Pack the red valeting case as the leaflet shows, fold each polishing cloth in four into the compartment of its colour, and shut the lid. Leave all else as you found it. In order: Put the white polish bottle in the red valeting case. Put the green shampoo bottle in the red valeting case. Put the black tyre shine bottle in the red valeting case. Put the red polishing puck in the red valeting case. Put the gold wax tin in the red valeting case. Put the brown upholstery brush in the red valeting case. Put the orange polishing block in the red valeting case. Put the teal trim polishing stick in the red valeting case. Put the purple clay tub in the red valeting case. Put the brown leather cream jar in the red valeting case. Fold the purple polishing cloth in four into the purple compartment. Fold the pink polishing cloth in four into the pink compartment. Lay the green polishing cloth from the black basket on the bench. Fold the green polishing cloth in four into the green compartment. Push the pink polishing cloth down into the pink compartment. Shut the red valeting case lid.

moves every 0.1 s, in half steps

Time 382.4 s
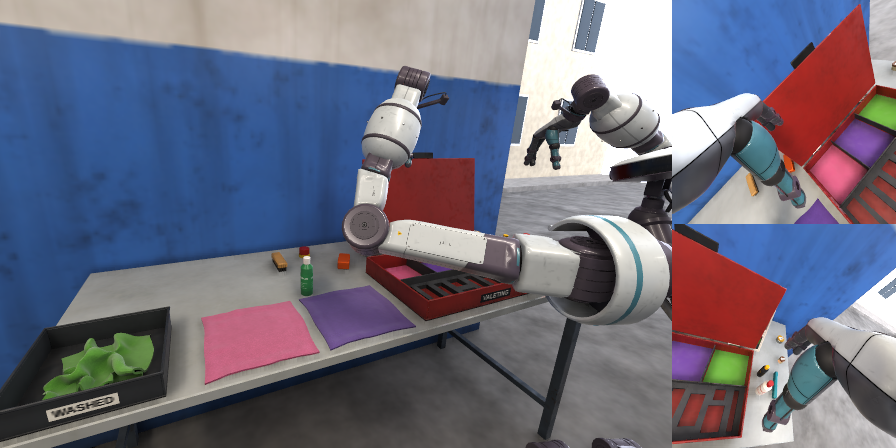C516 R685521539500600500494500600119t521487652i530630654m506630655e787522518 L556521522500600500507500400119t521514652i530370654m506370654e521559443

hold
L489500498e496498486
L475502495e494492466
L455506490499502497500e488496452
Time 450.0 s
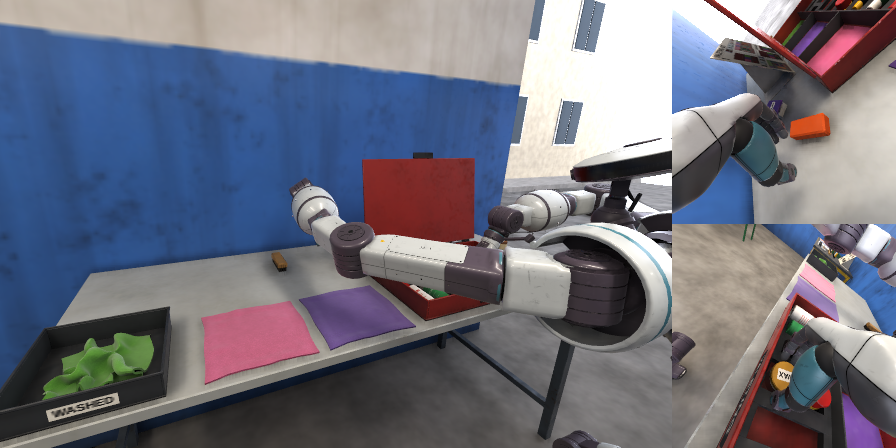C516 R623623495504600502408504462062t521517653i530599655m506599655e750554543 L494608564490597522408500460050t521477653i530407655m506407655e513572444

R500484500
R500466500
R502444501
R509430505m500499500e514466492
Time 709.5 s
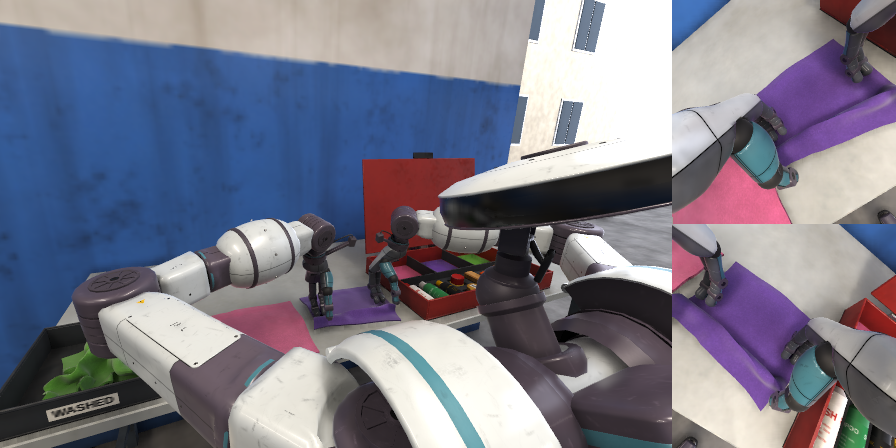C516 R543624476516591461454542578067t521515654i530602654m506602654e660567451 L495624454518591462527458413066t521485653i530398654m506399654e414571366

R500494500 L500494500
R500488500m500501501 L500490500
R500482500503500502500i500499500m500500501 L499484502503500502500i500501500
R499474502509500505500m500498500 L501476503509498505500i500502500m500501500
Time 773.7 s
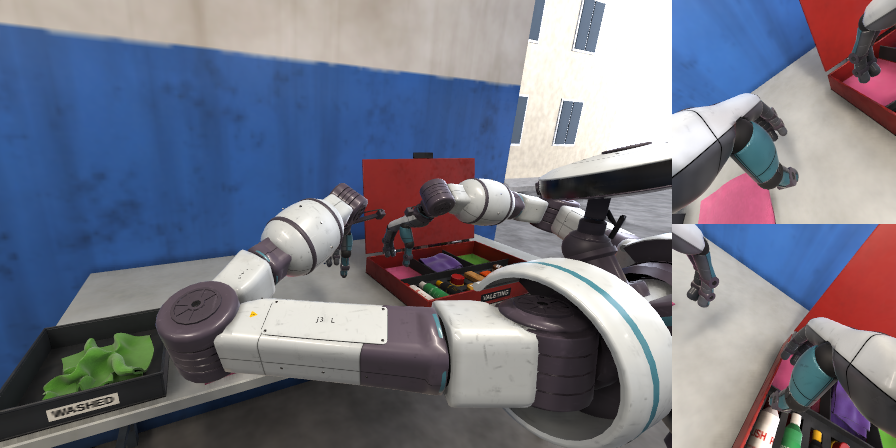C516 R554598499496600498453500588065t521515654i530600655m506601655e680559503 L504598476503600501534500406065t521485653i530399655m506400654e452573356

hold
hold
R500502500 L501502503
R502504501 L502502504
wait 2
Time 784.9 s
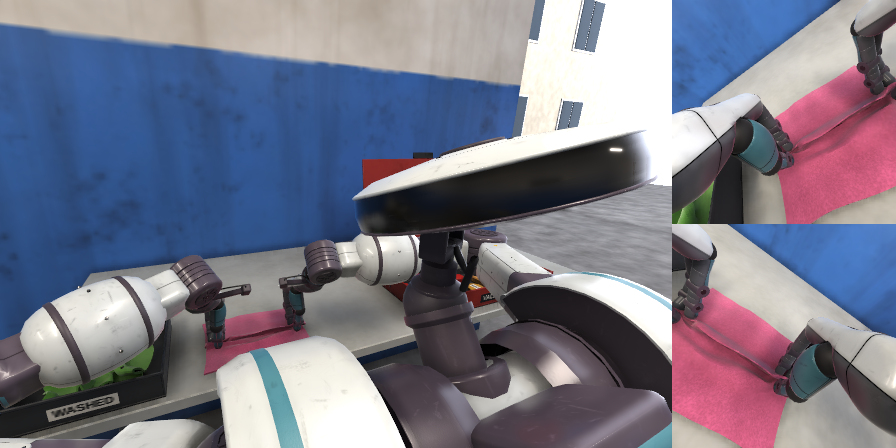C516 R473628448496600499453499588008t521536654i530564655m506565655e601575453 L426628428502600503534502406004t522459654i530436655m506435655e371585304

Rt500509498i500496499m500499499 L498508499t499491498i499507498m500503499
R502504501t501518495i500489496m500497497 L498506499t500486496i499510496m500504497
R502502501t502528491i499483493m500494496 L498504499t501481495i499513495m500504497
R501498503t502528490i499482492m501492496 L497500501m501505497
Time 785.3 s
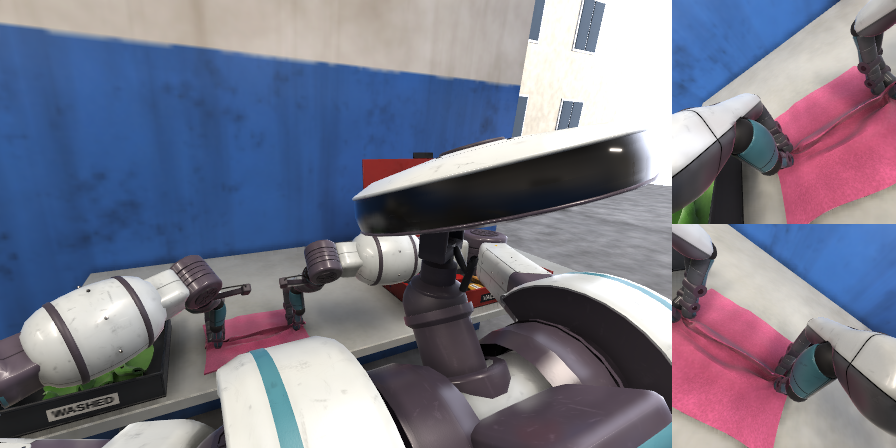C516 R473628448496600499453499588003t522540653i530563655m506564654e601575453 L426628427502600503534502406000t522459654i530440654m505436654e371585304

R499494502 L498496499
R500488500 L498490499m501505498
R500482500 L498484499t501483495
R502474501t501527491m500491496 L500476500
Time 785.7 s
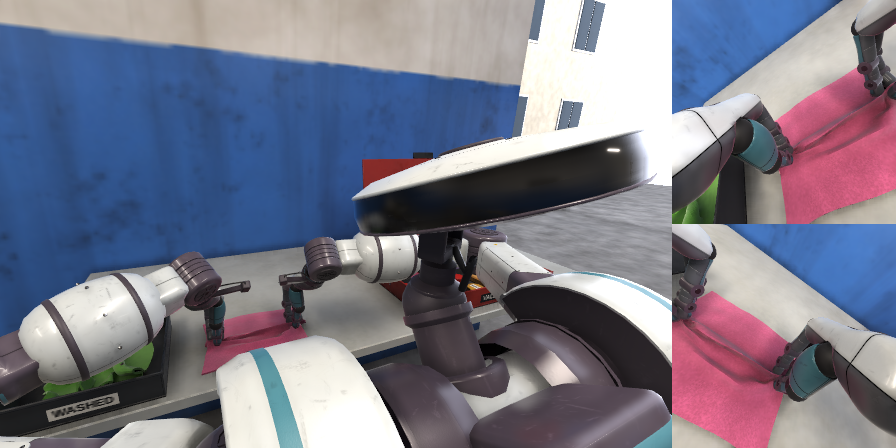C516 R473626449496600500453499588002t524541653i535562654m507564654e601574453 L426626427502600503534502406000t522456654i529445652m506437655e370584304

R505468499i494484493 L505468499m500505498
R509460496 L511460497
R515454495t501528490i495482492m500490495e512470500 L516452496m500505498
R522448494 L522448494498500499500
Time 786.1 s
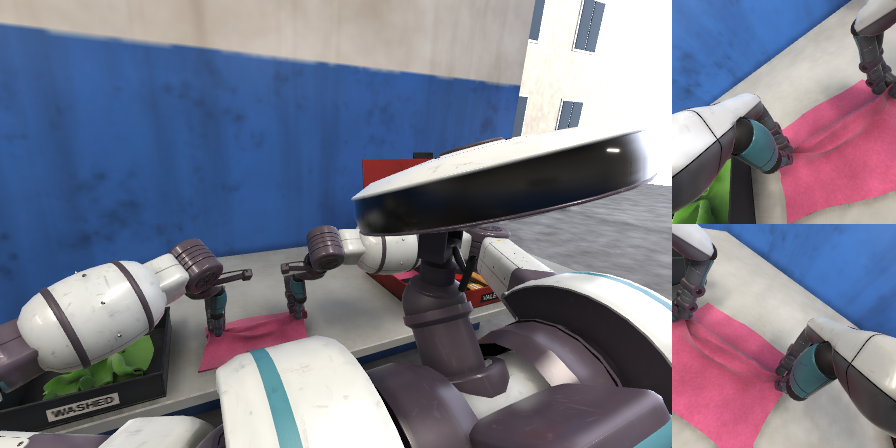C516 R475618448496600500453498588002t522541653i529563655m506563654e602570453 L428618427502600503534502406000t521457654i529444652m506437655e370582306

R527448493i499480492 L526450492
R530452492 L530452492e500478521
R532456488499500497500t502529490 L535456490e500478523
R536458489m502490496 L539458488498498499500m501505497e503482527
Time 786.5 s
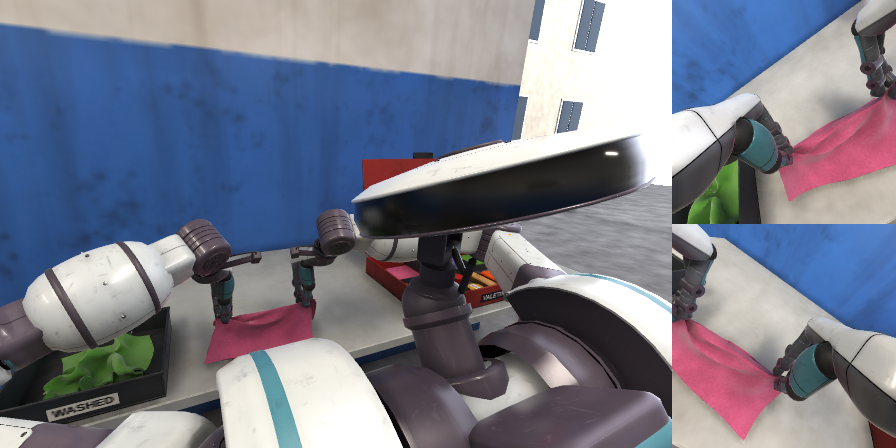C516 R481607446496600500453498588001t523540654i534560654m505563654e608565453 L434608425503600502534501406000t521457654i529444652m506437655e370578310

R540462486 L541462489e504484530
R545468486i495484493 L543468490498500499500
R544476488t502531489 L544476488
R535480490498500499500 L536480489
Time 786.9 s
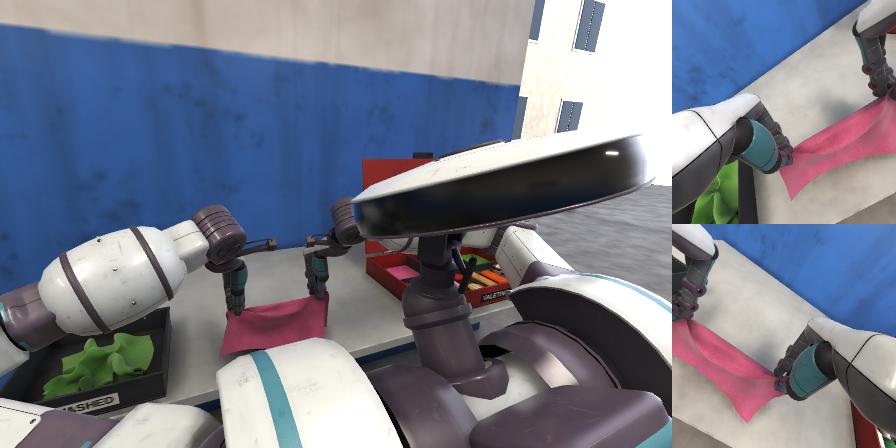C516 R490600443496600500453498588001t521540654i530560654m506561654e616562451 L443600422503600502535501406000t521457654i529444652m506437654e371575316

R527488493i499483492 L528488491498500499500
R517492494 L517492494
R508498498
hold
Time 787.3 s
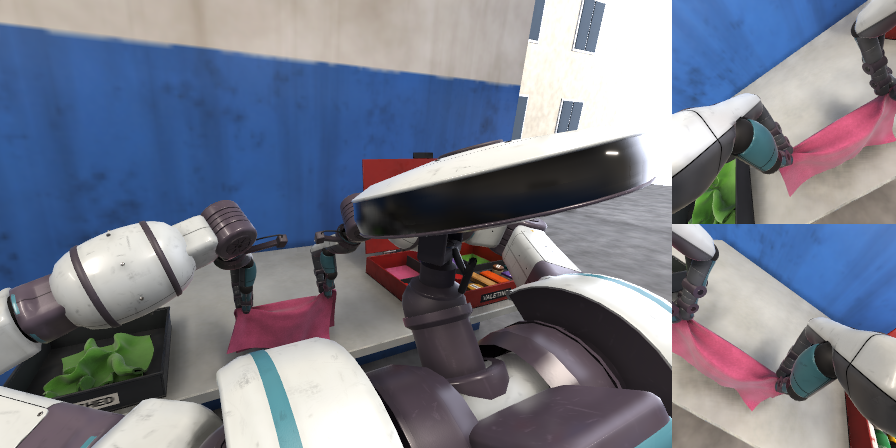C516 R494598442497600499453499588001t519539654i526559653m506561654e619561449 L448598421504600501535500406000t521457654i529444652m506437654e372575320

hold
R500500500
Re501492498
hold
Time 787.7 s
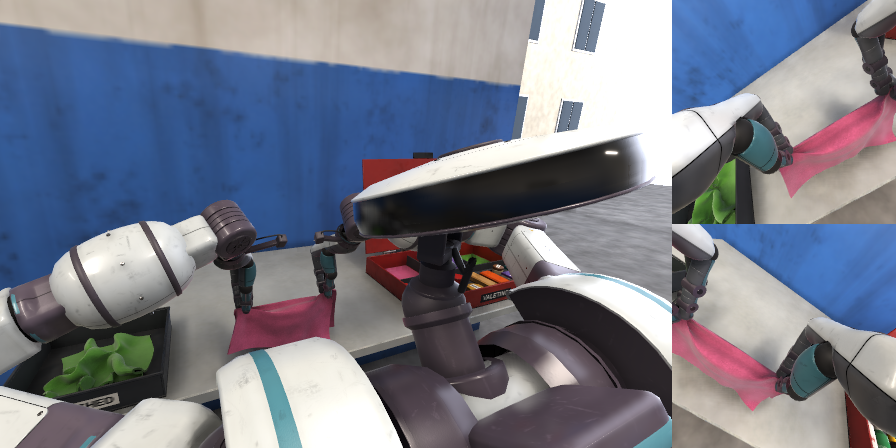C516 R494599442497600499453499588001t519539654i526559653m506561654e619560449 L448599421504600501535500406000t521457654i529444652m506438654e372574320

hold
hold
R499506506 L497506505
R497510510 L495512509
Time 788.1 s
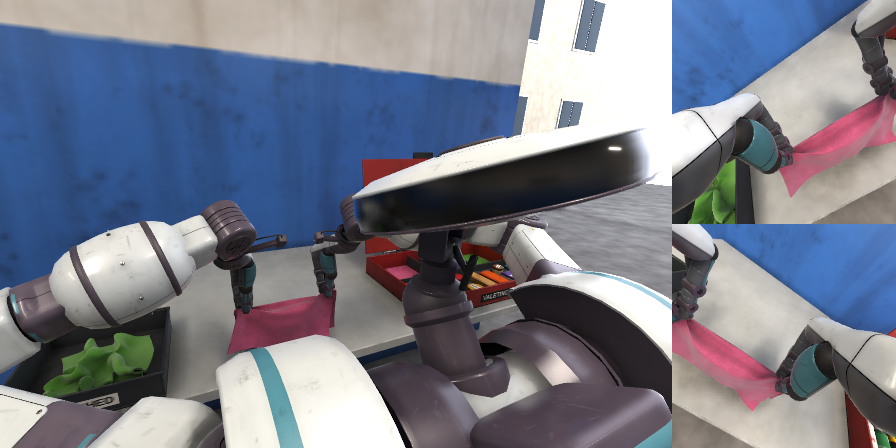C516 R494599442497600499453499588001t519539654i526559653m506561654e620560449 L447599421504600501535500406000t521457654i529444652m506437654e372574319

R493518517 L493518517
R490522522 L490522522
R488524530 L487526527
R487522534498500499500 L484526532498500499500
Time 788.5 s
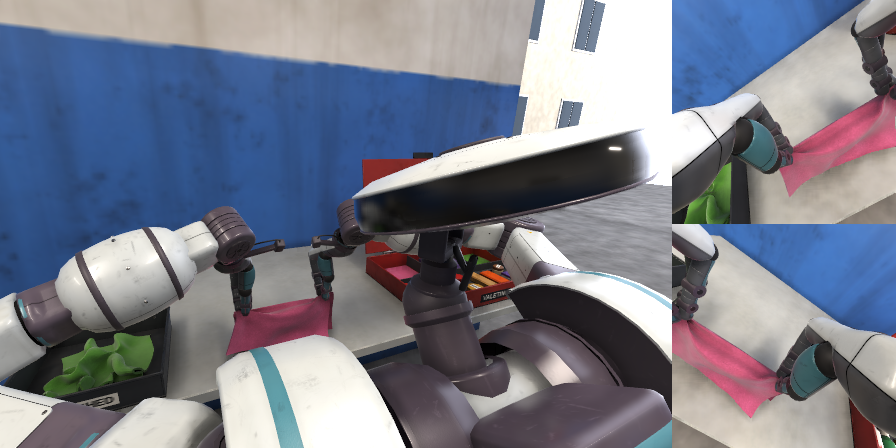C516 R492603447497600499453500588001t519539654i526559653m506561654e619563450 L445603426504600501535500406000t521457654i529444652m506437654e373577321

R485522535497500498500 L482522536
R485520538497500498500e491506504 L481518537497500498500
R484518539497500498500e491504504 L483518538497500498500e505506519
R484518539497500498500m500492496e489506503 L484520537497500498500
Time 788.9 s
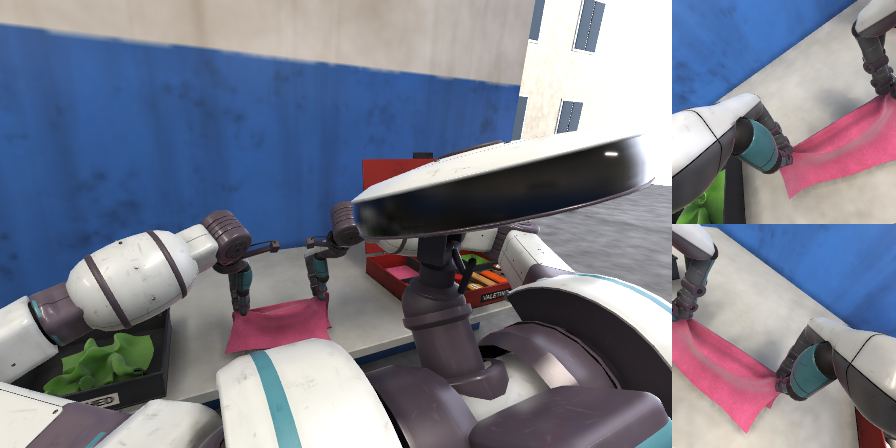C516 R489607454499600496453503588001t519539654i526559653m506561654e616565451 L442608433505600498535496406000t521457654i529444652m506438654e374579324

R485518538497500498500 L482520536497500498500
R486524536495500497500 L483526534494500499500
R485526535494500499500 L483526534494500499500
R484528537494500499500 L483526534495500497500
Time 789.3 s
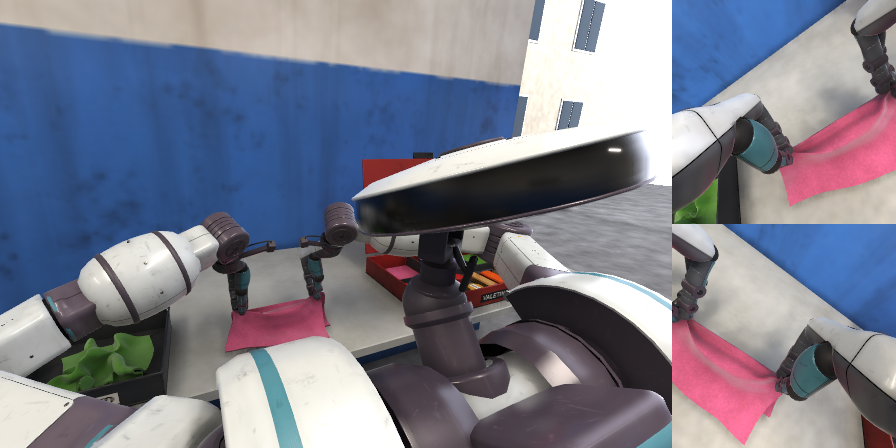C516 R485612461501600492453508588001t519539654i526559653m505561654e613567451 L439612441507600494534492406000t521457654i529444652m506438654e375581329

R486528536493500496500 L483526534493500496500
R487528534493500496500 L484526532493500496500m500505498
R486528533492500498500e482506503 L486528533492500498500
R486530536490500497500 L486528533490500497500
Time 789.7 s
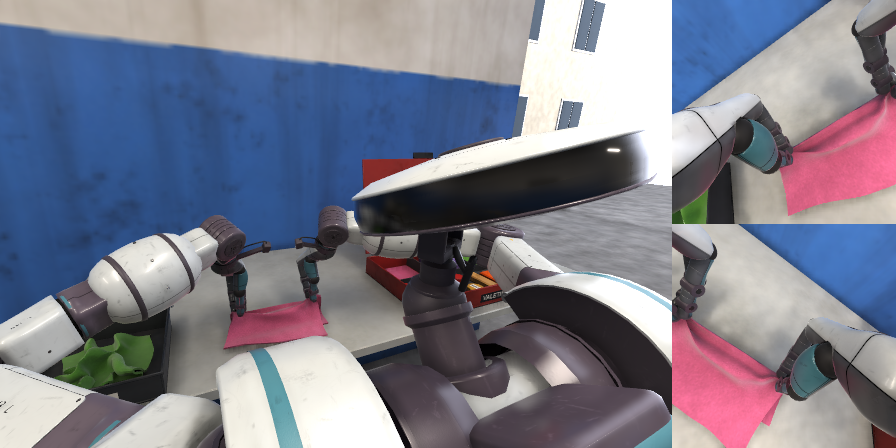C516 R482618468503599486453514587001t519539654i526559653m505560654e609570452 L435618447510599488534486407000t521457654i529444652m506438655e377583334

R486528536491500495500 L485528535491500495500
R486528536491500495500 L483528534491500495500
R486524533492500498500t505533489 L484524532492500498500e510502527
R486520533494500499500 L485520530494500499500e509498524
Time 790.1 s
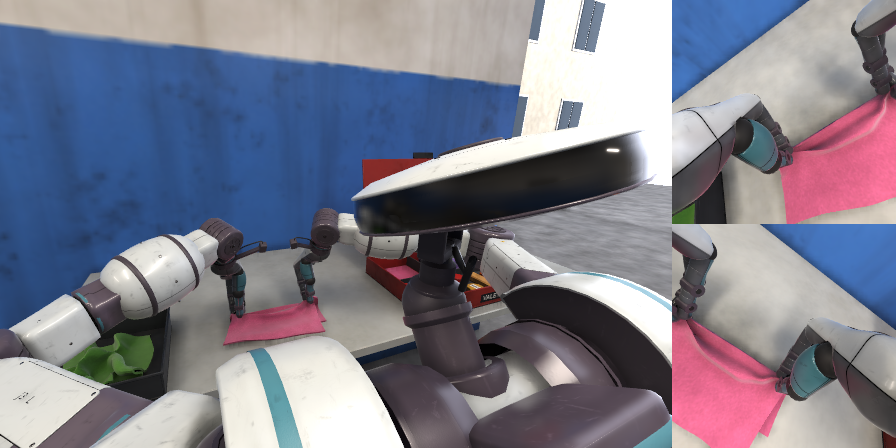C516 R479623475506598479454522586000t519539654i526559653m505560654e604572453 L433624454513597481533478408000t521457654i529444652m506438655e380585340

R489516528497500498500 L487516527497500498500
R491510525497500498500m501492496 L489512524497500498500
R493510517497500498500 L490510517497500498500
R495506513 L493506512
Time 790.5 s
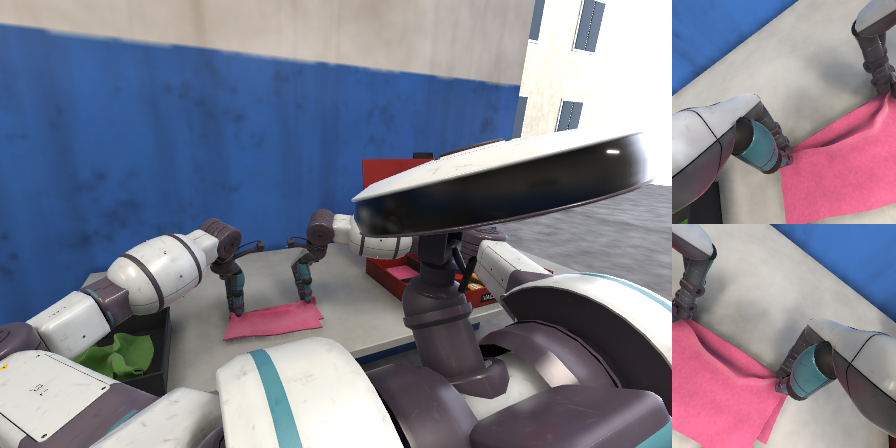C516 R477626480508597476455525585000t519538654i526558653m505559654e600574454 L430626459515596478533474409000t521457654i529444652m506438655e382585344

R498504508 L496506507
hold
hold
hold
Rt505530490i502488495m502496497
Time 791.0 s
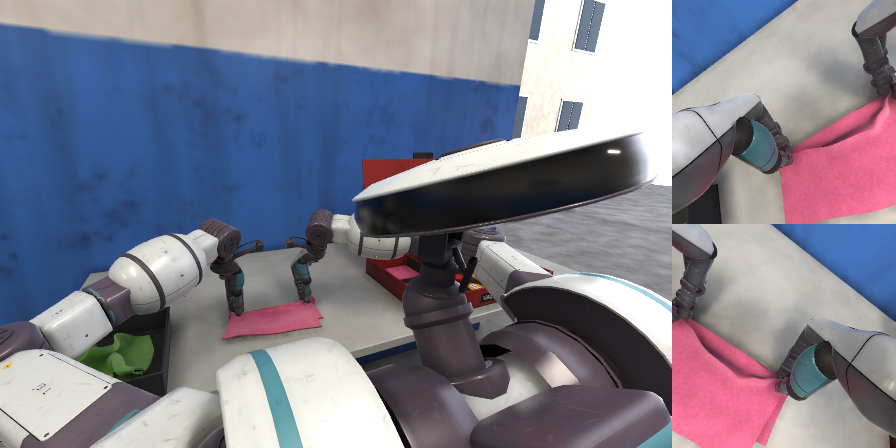C516 R477627481508597476455525585000t519538654i526558653m505559654e599574454 L430627460515596478533474409000t521457654i529444652m506438655e382585344

Rt503517495i503504501m501507500
Rt502501498i503518502m500514500
Rt502495499i502522503m500518501
Rt501490500i502522499m500516500
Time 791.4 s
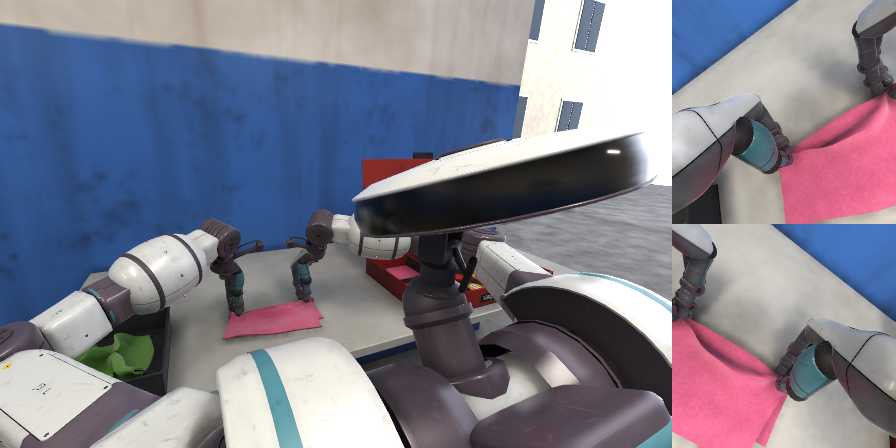C516 R477627481508597476455525585010t521541653i529571655m505572654e599574454 L430627460515596478533474409000t521457654i529444652m506438655e382585344

Rt500492501m501512501
Rt500497500i501505499
Rm500502501
R496500502
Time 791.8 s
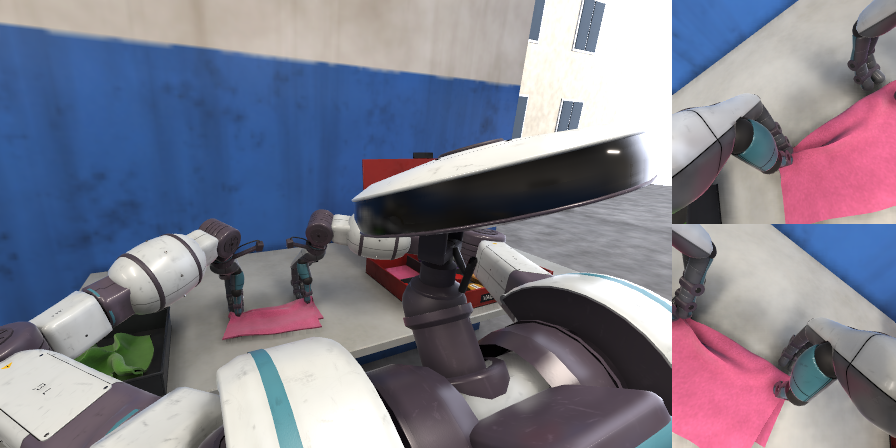C516 R477627481508597476455525585030t521533653i530584654m506583655e599574454 L430627460515596478533474409000t521457654i529444652m506438655e382585344

R497500505
R496498507
R496496507e497490501
R496494507
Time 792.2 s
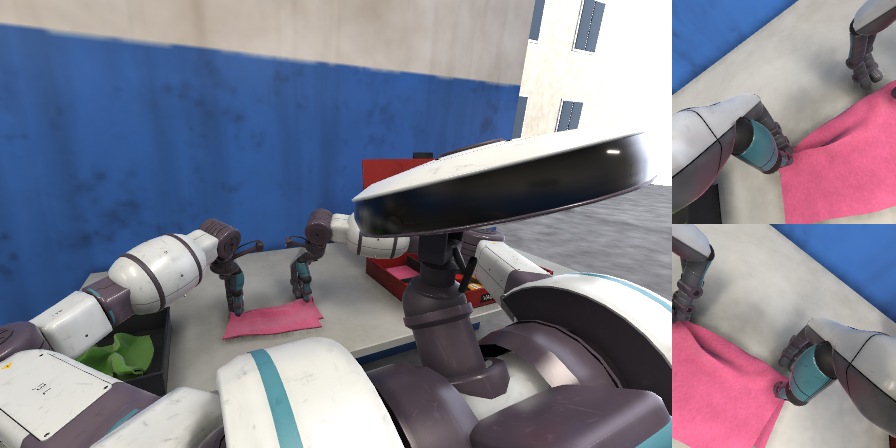C516 R476626482508597476455525585029t521533653i530583654m506583655e599573454 L430627460515596478533474409000t521457654i529444652m506438655e382586344

R496488507
R501480503502496501500
R508470493505490503500
R516470484510484506500
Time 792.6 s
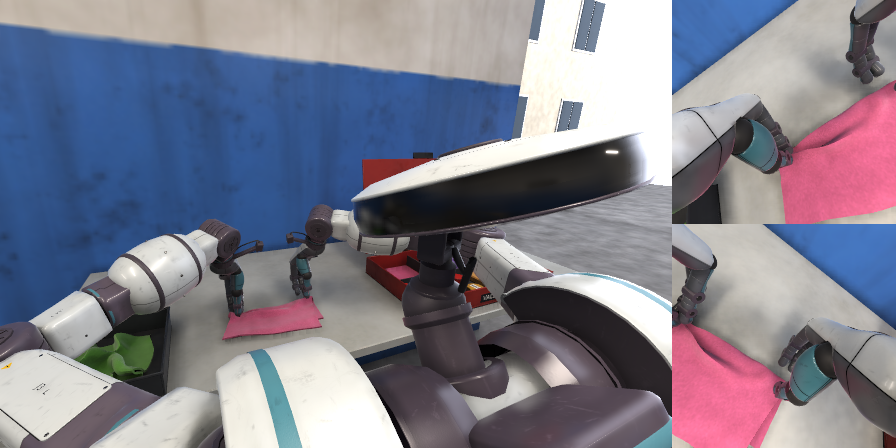C516 R477622483508597477451523584029t521533653i530583654m506583655e600571454 L430627460515596478533474409000t521457654i529444652m506437655e382586344

R519476474512478507500
R521488468514474508500
R519496467513474510500
R520502465513474510500e553506489
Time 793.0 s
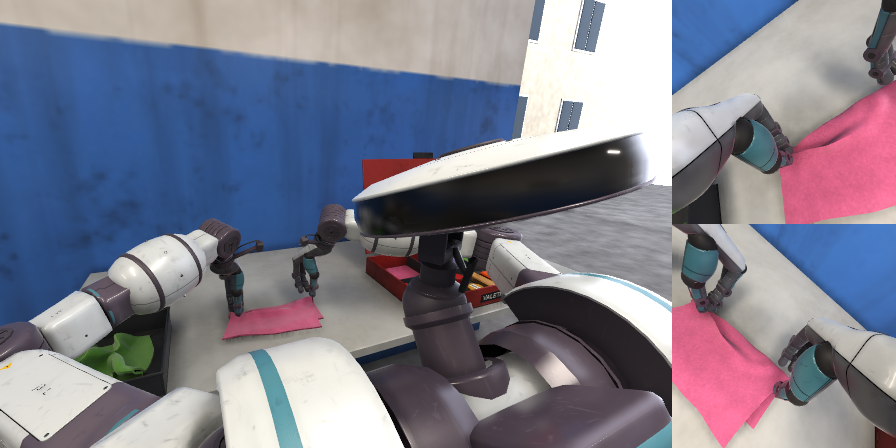C516 R481619477505599489436512576029t521533653i530583654m506583655e610572452 L430627460515596478533474409000t521457654i529444652m506438655e382586344

R519504463514474508500e551504488
R520506461512476507500
R519506463509478508500
R516508468508482507500
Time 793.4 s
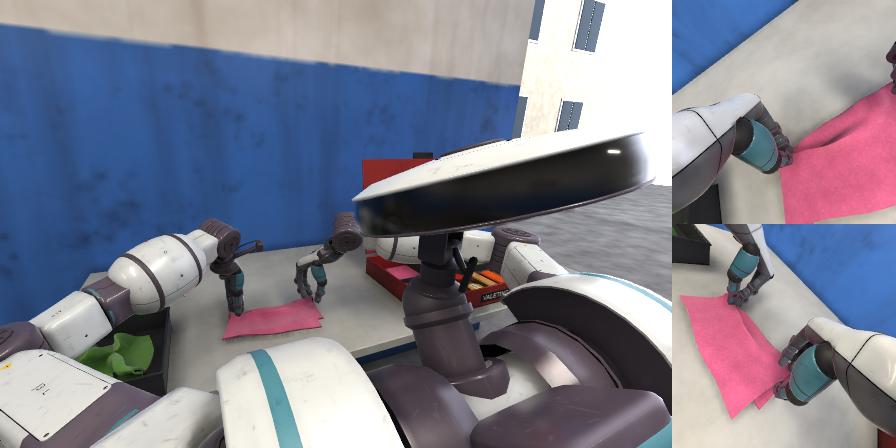C516 R485619469500600499423501564029t521533653i530583654m506583655e620574449 L430627460515596478533474409000t521457654i529444652m506438655e382586344

R512508475506486506500
R507506483503492502500
hold
hold
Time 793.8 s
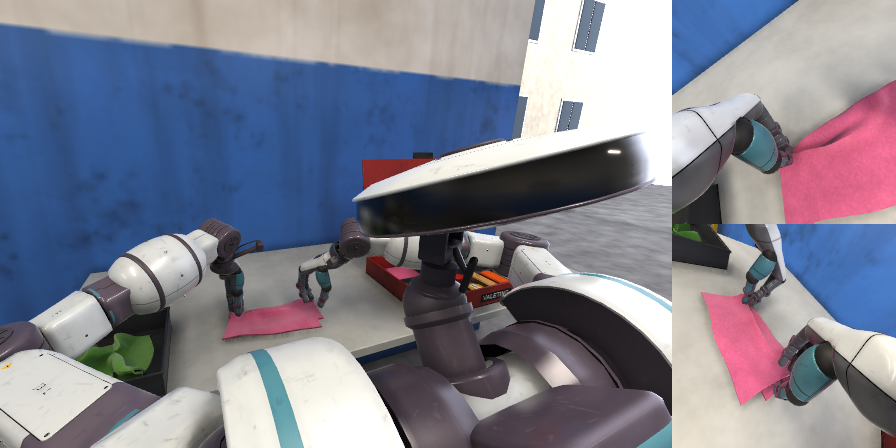C516 R486621465498600503419497559029t521533653i530583654m506583655e624575448 L430627460515596478533474409000t521457654i529444652m506438655e382585344

hold
hold
hold
R501500498501496503500t500503500i500497500m500496499
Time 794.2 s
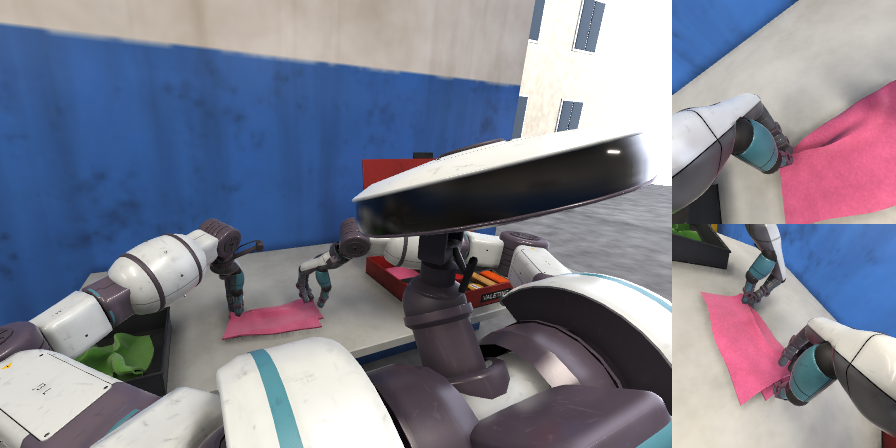C516 R486621466498600503419497559029t521533653i530583654m506583655e624575448 L430627460515596478533474409000t521457654i529444652m506438655e382585344

R503502495501492503500t500505500i500496500m500495499
R507506492501488503500i500496500m500496500
R505508491502486504500t500502500i500499500m500499500
R505512491502484504500t500507498i500496499m500498499
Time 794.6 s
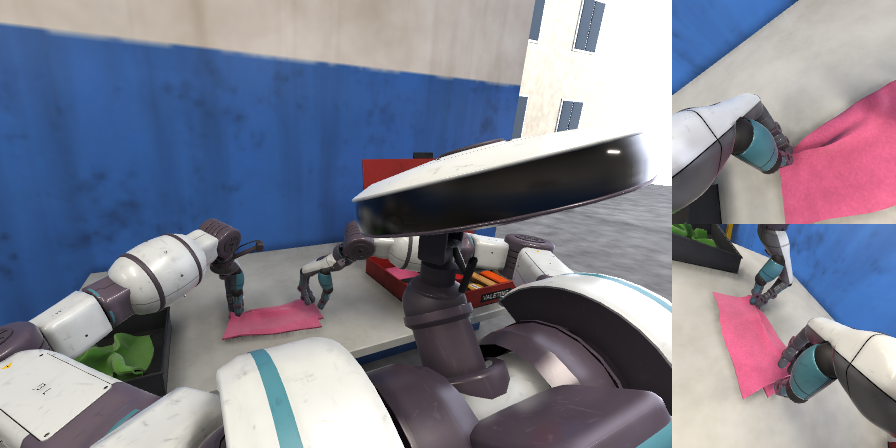C516 R487622464495600504414494551021t522538653i530579654m506578654e627576447 L430627460515596478533474409000t521457654i529444652m506438655e382585344

R504516493501482505500t500499500i499500500m500499500e518504492
R502522497502486504500t500503499i500497499m500498499
R500524500501492503500t501506499i500496499m500498500
R500522500t501509498i500494499m500497499
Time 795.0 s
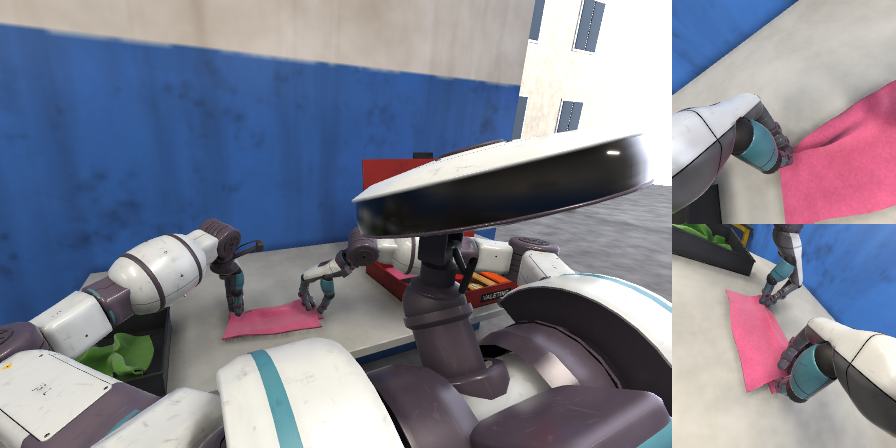C516 R488626463493600505410491543012t522543652i530575653m506576654e630578446 L430627460515596478533474409000t521457654i529444652m506438655e382586344

R499516502t501507498i500496499
R500508500t499494502i500504502m500502501
hold
hold
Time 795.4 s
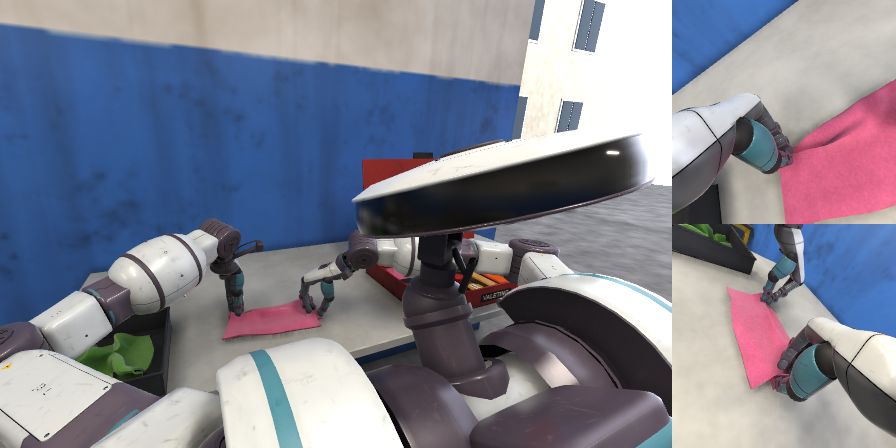C516 R488627463492600504410491543016t522540653i530577655m506577654e630579445 L430627460515596478533474409000t521457654i529444652m506438655e382586344

Ri500502500
R499502502
R499506502t500499500
R499510502
R499512502
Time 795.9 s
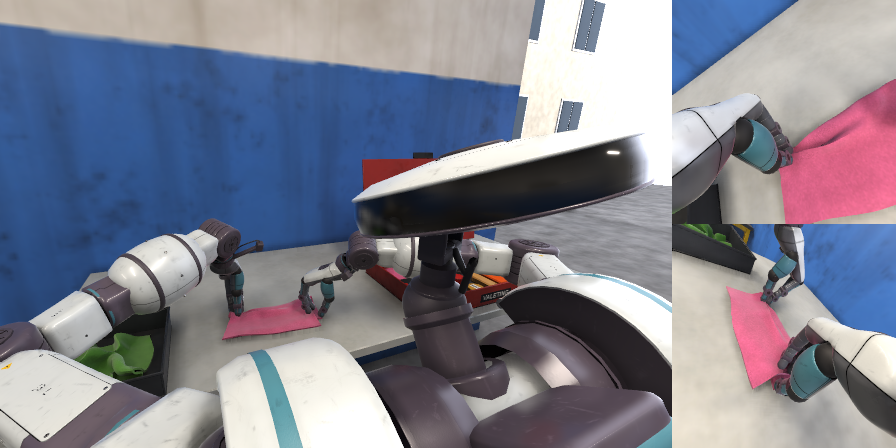C516 R488628463492600504410491543018t521539653i530577654m506577654e630580445 L430626460515596478533474409000t521457654i529444652m506438655e382586344

hold
R500508500m500501500
Rt500499500
hold
Ri500502501m500501501
R499506502
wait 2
R500506500500502500500t500497500i500503500m500503500
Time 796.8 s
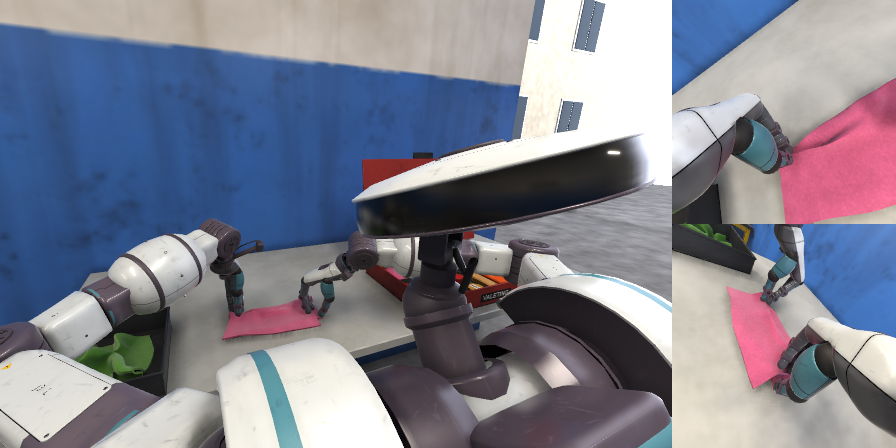C516 R487628463492600504410491543019t521539653i530578655m506578655e630580445 L430627460515596478533474409000t521457654i529444652m506438655e382586344

R499508502498508499500t500492500i500508500m500507500
R497508505497514498500t501488500i500513500m500512500
R495506509497522498500t501483500i500517500m500515500
R494506510499528497500t501481500i500517499m500517500
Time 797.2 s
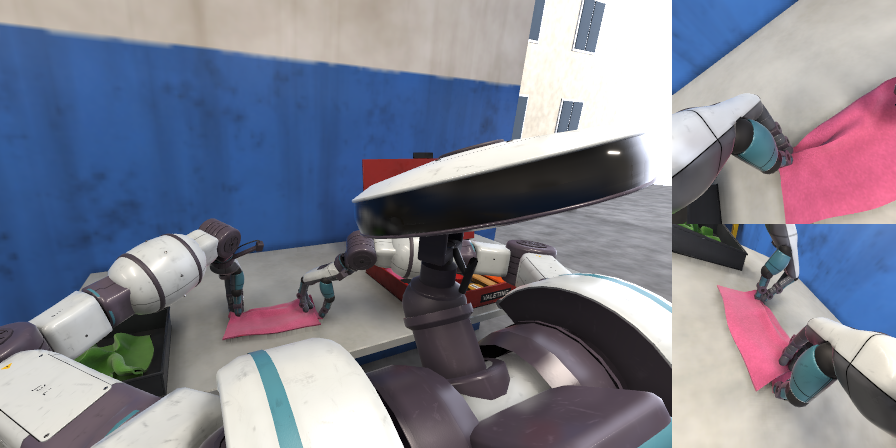C516 R487628464493600504415492552036t522531652i530588654m506587654e629580446 L430627460515596478533474409000t521457654i529444652m506438655e382586344

R496506511499532497500t500482500i500513499m500514500
R497506512499534497500t500486501
R497506512499532497500t500497501i500505500m500505500
R498506511499526497500t501512500i500495501m500497500
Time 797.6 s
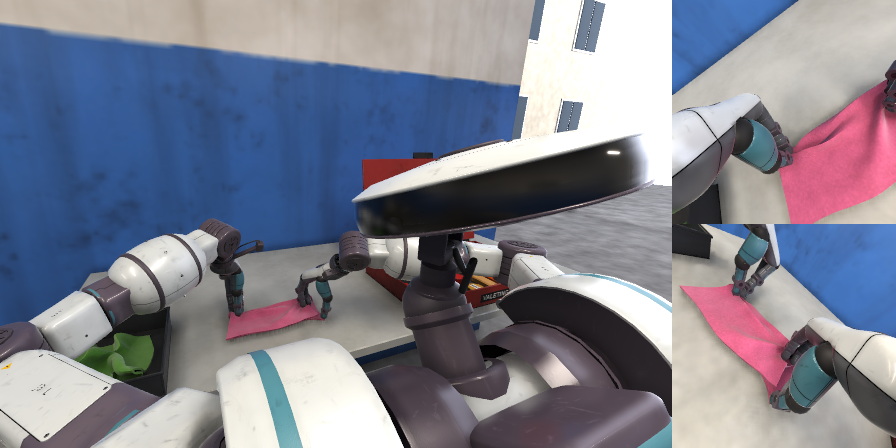C516 R486628466495600504427494568062t521517653i530600653m506600654e624581448 L430627460515596478533474409000t521457654i529444652m506438655e382586344

R499508509499518497500t502524498i500487500m500492500
R499506506500512500500t502531494i500481498m500488499
R501506503
Rt501511497m500492499
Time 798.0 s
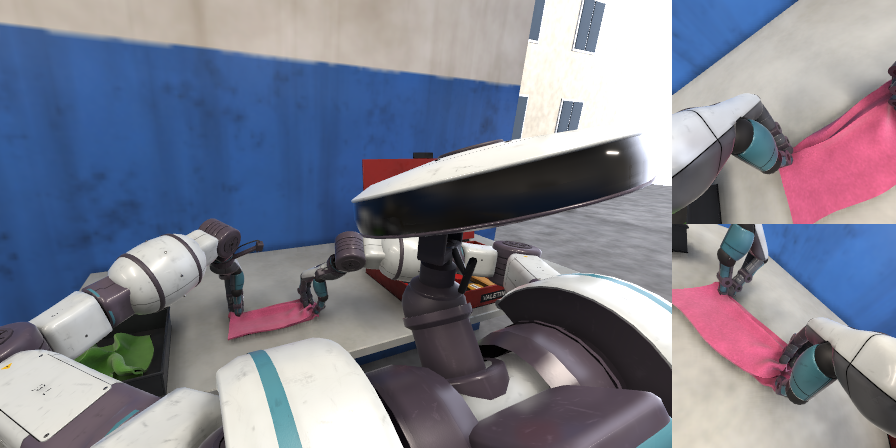C516 R486629468496600504436495576021t523546649i530585652m506591653e621582448 L430627460515596478533474409000t521457654i529444652m506438655e382586344

Rt500498502i500499501
R502506501t499492504i500502502m500498501
Rt499492503
Rt499494502m500499501
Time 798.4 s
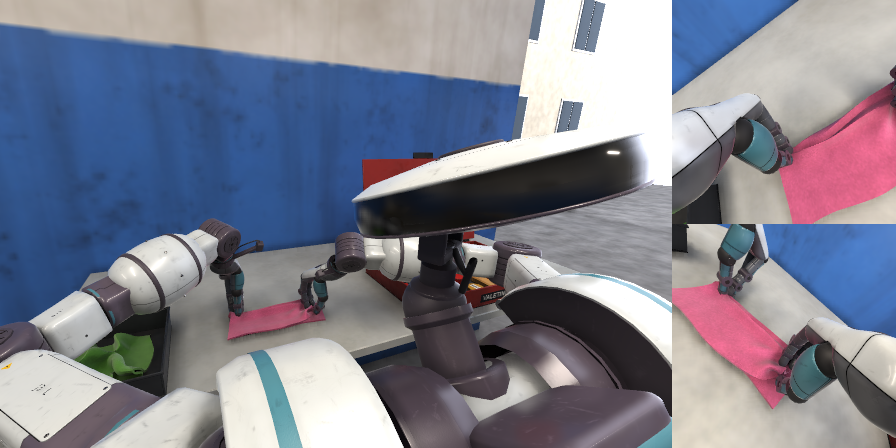C516 R486629468496600504436494576022t522543651i530583654m506588653e622582448 L430626460515596478533474409000t521457654i529444652m506438655e382586344

Rt499495502
Rt499495502i500503501
hold
R501504503t499491502i500505501m499502501 Lt501492497i501494501m500496499
R502500501t499484502i500509501m499506501 L499504502t500510500i501478504m499480501
R504496500t500480501i500512500m500509500 L500502504t500522499i501465503m500465502
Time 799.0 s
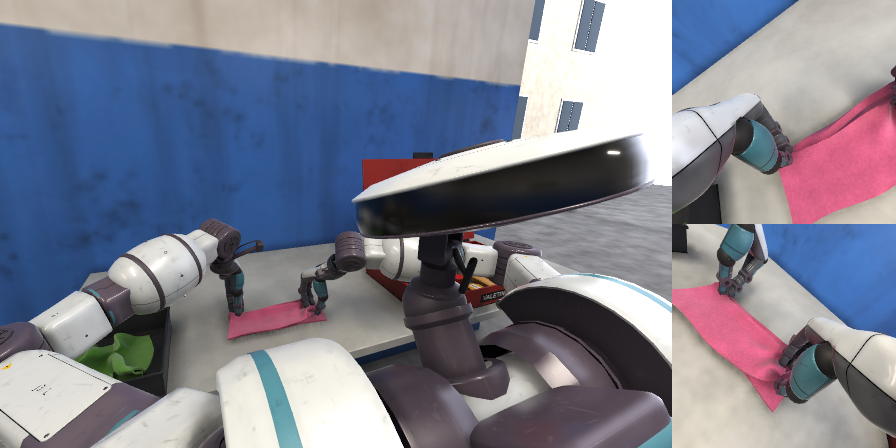C516 R486628468496600504436494576030t521537653i530586654m506589654e622582448 L430627460515596478533474409000t521456653i530440654m506432655e382586344

R507490500t500482500i500511500m500508500 L500502504t500526500i500463500m500472500
R508482498t500486500i500508500m500507500 L499498506
R507478495t500493500i500504500m500503500 L496496507t500507500i500489499m500493499
R504476498t500499500i500500501m500500501 L496492507i500498500m500497499
